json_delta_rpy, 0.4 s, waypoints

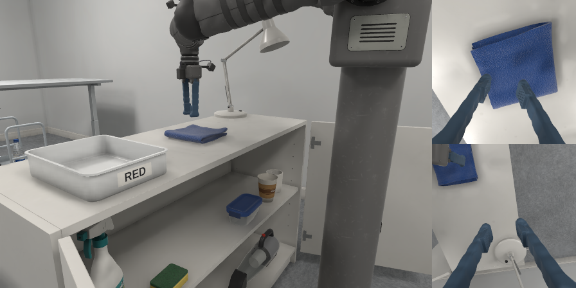R 654 -268 1097, 0 0 -100, 97 -24 0, 40. L 559 -74 870, -1 1 -100, -77 64 1, 44. Camera 84 878 1035, 36 -90 -26, -93 -37 0

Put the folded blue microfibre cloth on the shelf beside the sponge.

{"left": {"position": {"x": -0.7, "y": -13.0, "z": -15.4}, "rotation": {"roll": -0.4, "pitch": -0.1, "yaw": 24.6}}}
